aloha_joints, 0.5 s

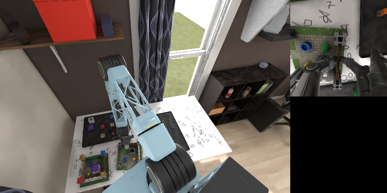R joints 7 68 5 125 25 -16 4, 486 -32 69, 3 -5 -100, 83 -56 5, 2, tips 0 -14 175, 30 105 172, 0 11 177, -30 95 176. Torso joints 724. Base. Camera 4 154 1167, 55 -43 -72, -62 -79 0
[0.129, 1.183, 0.079, 2.184, 0.435, -0.282, 0.068, 0.01, 0.000, -0.014, 0.175, 0.030, 0.105, 0.172, 0.000, 0.011, 0.177, -0.030, 0.095, 0.176, 0.724, 0.000, 0.000, 0.000]

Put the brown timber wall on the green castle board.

[0.132, 1.200, 0.080, 2.173, 0.432, -0.288, 0.069, 0.00, 0.000, 0.000, 0.169, 0.030, 0.108, 0.170, 0.000, -0.011, 0.166, -0.030, 0.095, 0.176, 0.724, 0.000, 0.000, 0.000]
